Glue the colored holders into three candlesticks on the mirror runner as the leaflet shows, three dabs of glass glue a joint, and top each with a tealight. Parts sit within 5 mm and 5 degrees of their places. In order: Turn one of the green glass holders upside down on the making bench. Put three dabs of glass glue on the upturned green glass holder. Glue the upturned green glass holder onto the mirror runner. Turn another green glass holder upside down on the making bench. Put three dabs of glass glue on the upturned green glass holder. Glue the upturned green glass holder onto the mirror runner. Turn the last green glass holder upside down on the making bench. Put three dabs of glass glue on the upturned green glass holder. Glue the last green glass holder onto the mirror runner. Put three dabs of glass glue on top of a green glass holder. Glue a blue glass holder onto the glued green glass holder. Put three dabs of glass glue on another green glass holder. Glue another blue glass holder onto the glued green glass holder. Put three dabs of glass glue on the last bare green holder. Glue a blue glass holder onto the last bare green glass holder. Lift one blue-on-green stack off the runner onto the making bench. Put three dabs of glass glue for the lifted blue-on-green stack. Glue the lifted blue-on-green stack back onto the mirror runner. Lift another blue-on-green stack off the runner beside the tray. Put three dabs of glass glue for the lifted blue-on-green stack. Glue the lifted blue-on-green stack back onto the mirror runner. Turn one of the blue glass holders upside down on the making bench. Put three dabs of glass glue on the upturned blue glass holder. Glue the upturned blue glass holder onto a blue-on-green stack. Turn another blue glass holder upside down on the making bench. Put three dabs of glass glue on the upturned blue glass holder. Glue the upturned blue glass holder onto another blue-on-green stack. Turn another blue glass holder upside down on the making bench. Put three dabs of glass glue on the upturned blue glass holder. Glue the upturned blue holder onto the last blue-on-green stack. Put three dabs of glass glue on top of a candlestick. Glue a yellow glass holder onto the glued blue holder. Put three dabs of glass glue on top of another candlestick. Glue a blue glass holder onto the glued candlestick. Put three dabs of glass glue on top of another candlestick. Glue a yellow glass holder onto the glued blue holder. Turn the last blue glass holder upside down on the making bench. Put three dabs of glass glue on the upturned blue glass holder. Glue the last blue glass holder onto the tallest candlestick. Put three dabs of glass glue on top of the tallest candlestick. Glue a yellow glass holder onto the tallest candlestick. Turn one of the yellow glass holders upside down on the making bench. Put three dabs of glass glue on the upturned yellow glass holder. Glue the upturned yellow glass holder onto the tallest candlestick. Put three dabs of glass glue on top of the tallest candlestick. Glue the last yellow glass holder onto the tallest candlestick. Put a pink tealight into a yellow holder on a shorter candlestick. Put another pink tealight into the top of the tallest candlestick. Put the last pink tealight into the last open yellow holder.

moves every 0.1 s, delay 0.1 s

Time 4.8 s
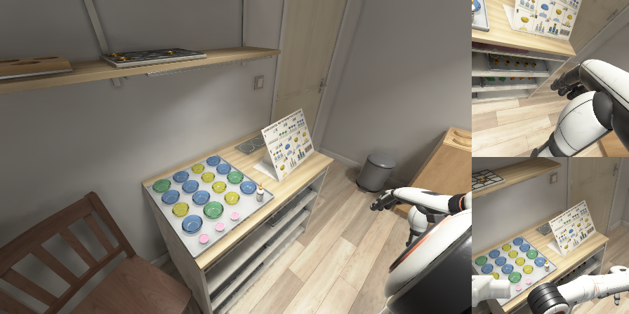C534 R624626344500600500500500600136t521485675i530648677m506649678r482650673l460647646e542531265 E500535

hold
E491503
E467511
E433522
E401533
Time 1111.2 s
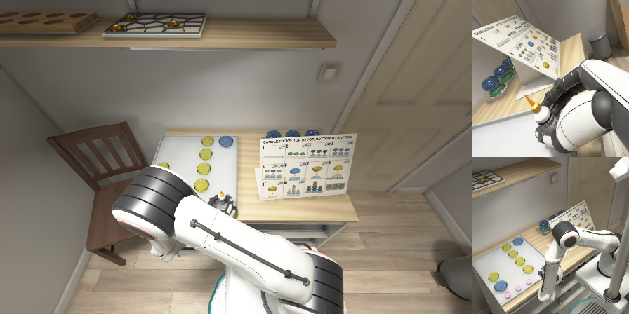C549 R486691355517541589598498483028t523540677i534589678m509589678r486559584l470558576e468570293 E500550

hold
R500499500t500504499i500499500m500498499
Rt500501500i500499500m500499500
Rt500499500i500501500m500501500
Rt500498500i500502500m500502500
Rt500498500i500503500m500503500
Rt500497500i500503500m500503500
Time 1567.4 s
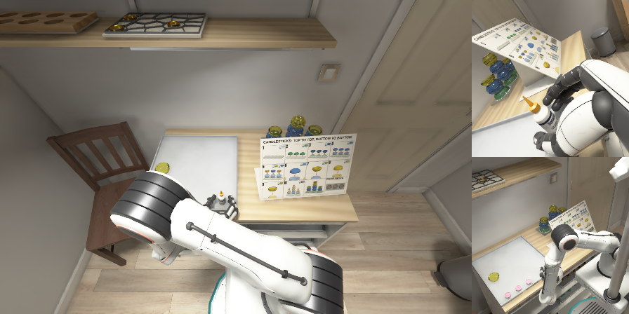C549 R485691355516535592599500483057t521527677i534605678m509605678r486559588l469557578e466573292 E500550

Rr500500503l500500502
Rl501500502
Rr500499502l501500502
Rl501500502
Rr500499501l500500503
Rr500499501
hold
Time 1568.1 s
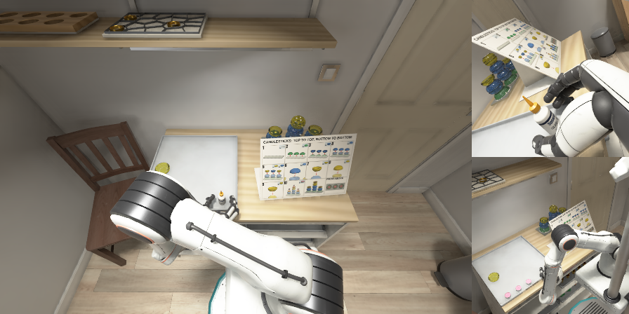C549 R485691355516535592599500483065t521523677i533610678m509610678r486558593l470556583e466573292 E500550

Rl501499501
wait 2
R501497497t500495500i500505500m500505500
R500494492t500489500i500511500m500511500
R498491486
R498488482
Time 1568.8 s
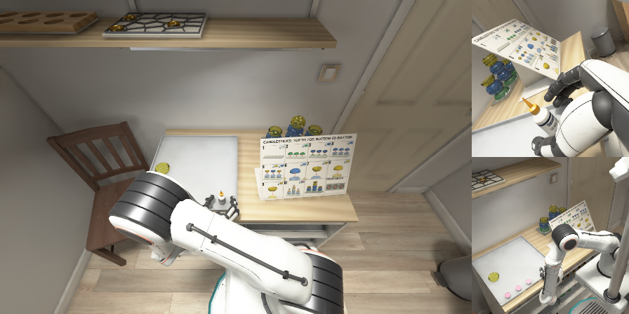C549 R485690354516535592599500483075t521518677i534615678m509615678r486557594l470555584e466572291 E500550

R497485479501501501500
R496485479502502502500
R493486484504504504500
R492488490506507506500
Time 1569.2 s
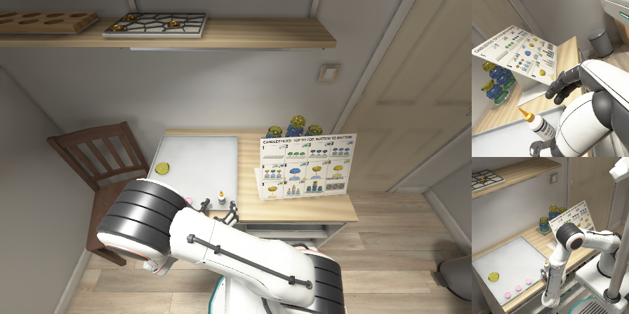C549 R483684345516534593598502482086t521513677i534620678m509621678r486557594l470555584e468567284 E500550

R491491496509509509500
R490492499511509510500
R490492499511510510500
R490492499510510510500
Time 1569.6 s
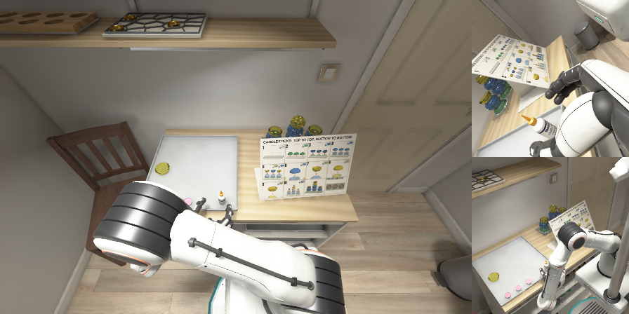C549 R479680342524525594594517472087t521513677i534620678m509621678r486557594l470555584e468566283 E500550

R491492500510510510500
R491492499511510510500
R490492499511510511500
R489492499510509511500
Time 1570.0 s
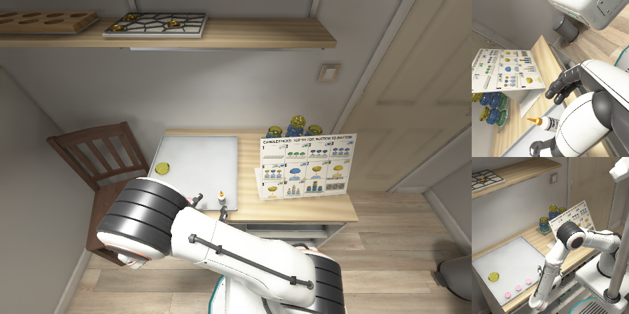C549 R475676342536514592585536461087t521513677i534620678m509621678r486557594l470555584e468567285 E500550

R490492499510509511500
R491492499511510510500
R491492500510510510500
R491493500510509511500
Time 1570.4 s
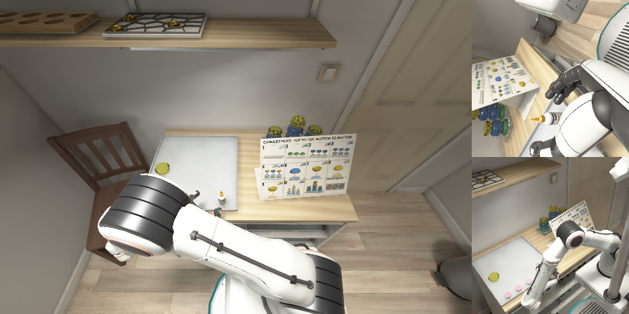C549 R471672341548507587571555457087t521513677i534620678m509621678r486557594l470555584e469566286 E500550

R492493501510509511500
R492493502510509511500
R492493504511508512500
R492493505511507512500
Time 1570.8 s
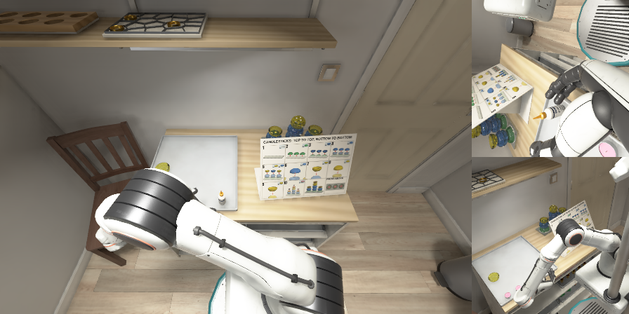C549 R467669341560502580554573458087t521513677i534620678m509621678r486557594l470555584e470565288 E500550

R492492506510507512500
R493493507510507512500
R493493509510506513500
R493493511510506513500
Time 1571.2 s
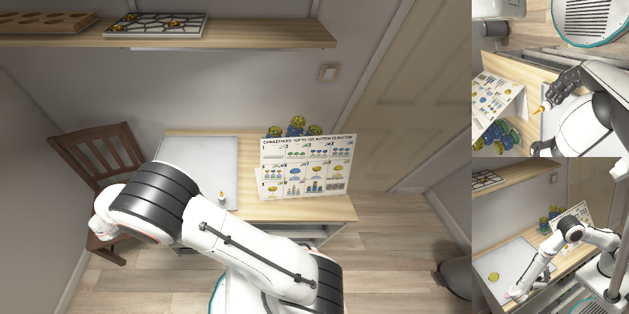C549 R464666343568501573535587466087t521513677i534620678m509621678r486557594l470555584e473562289 E500550

R494494511510505513500
R494495512510504513500
R495496512510504514500
R495496513510504515500
